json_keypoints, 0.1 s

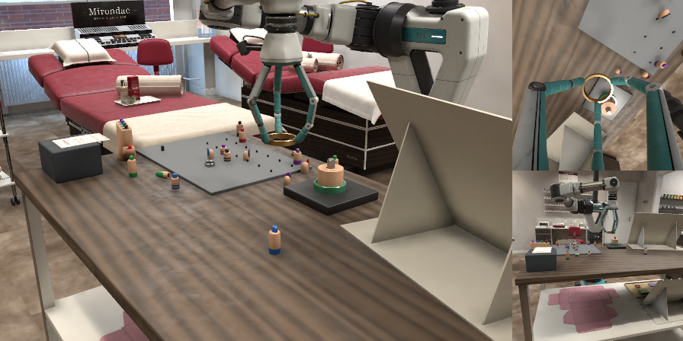R 500 -33 992, 0 0 -100, -100 7 0, 58, tips 0 -35 199, 30 18 199, -31 18 199. Base. Camera 1196 757 1285, -59 -74 -33, -78 63 -2
{"arm": {"points": [499.7, -32.0, 1111.9, 539.0, -35.2, 991.9, 460.9, -29.8, 991.8], "thumb": [0.0, -35.5, 198.7], "index": [30.4, 18.0, 199.0], "middle": [-30.9, 18.2, 199.1]}, "base": [0.0, 0.0, 0.000]}

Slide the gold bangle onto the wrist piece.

{"arm": {"points": [464.2, 3.3, 1112.3, 495.2, 1.1, 992.2, 432.0, 5.4, 992.4], "thumb": [0.0, -24.9, 196.9], "index": [15.5, 9.3, 195.4], "middle": [-15.7, 8.5, 195.4]}}
